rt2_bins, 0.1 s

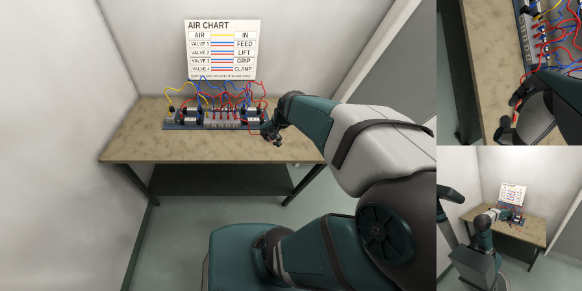R 433 -60 1014, -13 -40 -91, 83 45 -32, 11, tips 17 29 106, 18 65 108, 6 44 74. Base. Head 0 49. Camera 18 172 1473, 66 0 -75, -1 -100 0

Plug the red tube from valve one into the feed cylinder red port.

0 125 125 129 128 130 125 226 128 128 128 128 128 128 128 128 128 128 128 128 128 128
